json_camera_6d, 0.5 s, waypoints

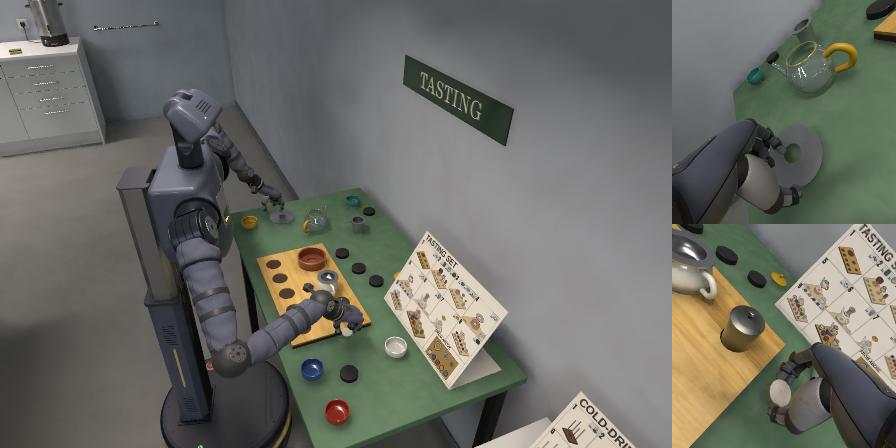R 35 343 1500, 0 83 56, 80 -33 49, 31, tips 16 23 124, 23 69 125, 6 69 126, -10 41 57, -21 40 52. L -279 -60 2110, 0 83 56, -96 16 -24, 29, tips 15 -16 124, 15 -78 125, 6 -43 74, -10 -41 66, -21 -39 59. Base. Camera 1186, 0 -83 -56
{"right": {"position": [0.035, 0.343, 1.500], "rotation": [-0.595, -0.451, 0.665, 0.804, -0.333, 0.493], "gripper": 0.031, "thumb": [0.016, 0.023, 0.124], "index": [0.023, 0.069, 0.125], "middle": [0.006, 0.069, 0.126], "ring": [-0.010, 0.041, 0.057], "little": [-0.021, 0.040, 0.052]}, "left": {"position": [-0.279, -0.060, 2.110], "rotation": [0.288, 0.540, -0.791, -0.958, 0.162, -0.238], "gripper": 0.029, "thumb": [0.015, -0.016, 0.124], "index": [0.015, -0.078, 0.125], "middle": [0.006, -0.043, 0.074], "ring": [-0.010, -0.041, 0.066], "little": [-0.021, -0.039, 0.059]}, "base": [0.000, 0.000, 0.000]}

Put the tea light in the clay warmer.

{"right": {"position": [0.014, 0.246, 1.515], "rotation": [-0.619, -0.445, 0.647, 0.785, -0.347, 0.513], "gripper": 0.017, "thumb": [0.016, 0.035, 0.122], "index": [0.023, 0.063, 0.124], "middle": [0.006, 0.062, 0.123], "ring": [-0.010, 0.042, 0.056], "little": [-0.021, 0.041, 0.052]}, "left": {"position": [-0.280, -0.060, 2.110], "rotation": [0.288, 0.540, -0.791, -0.957, 0.162, -0.238], "gripper": 0.029, "thumb": [0.015, -0.016, 0.124], "index": [0.015, -0.078, 0.125], "middle": [0.006, -0.043, 0.074], "ring": [-0.010, -0.041, 0.066], "little": [-0.021, -0.039, 0.059]}, "base": [0.000, 0.000, 0.000]}
